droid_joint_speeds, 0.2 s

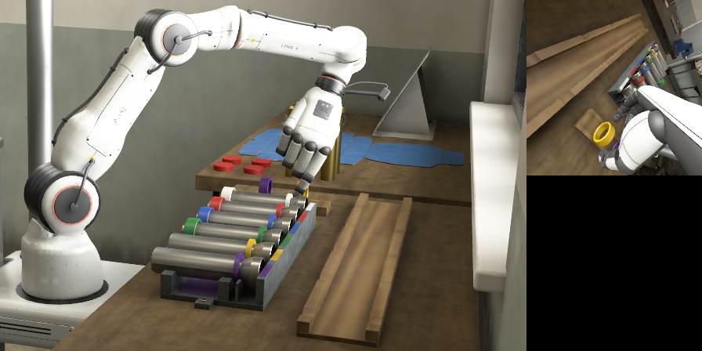R joints -42 28 71 -58 137 70, 449 353 62, -34 26 -90, 1 -96 -28, 45, tips 22 21 177, 21 113 178, 9 62 105, -14 57 93, -30 56 84. Torso joints 342. Camera 750 -1450 495, -20 95 -23, 97 22 5

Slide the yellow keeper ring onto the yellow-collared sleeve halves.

[-0.01, 0.03, 0.02, 0.07, -0.09, 0.08, 0.67, 0.000, 0.000, 0.000, 0.000, 0.000, 0.000, 0.000, 0.000, 0.000, 0.000, 0.000, 0.000, 0.000, 0.000, 0.000, 0.000]
